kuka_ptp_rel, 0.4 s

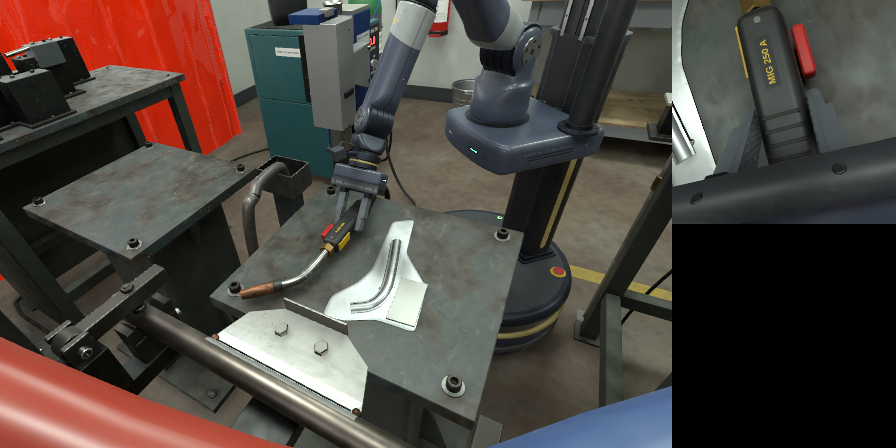R joints -16 54 97 -76 -17 -127, 550 208 28, 42 41 -81, 70 -72 -1, 40. Torso joints 407. Camera 712 824 526, -17 -77 -62, -96 27 -7

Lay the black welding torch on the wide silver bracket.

PTP_REL {A1 -0.01, A2 -3.88, A3 0.68, A4 -10.62, A5 0.45, A6 11.09}
GRIP(30.0)
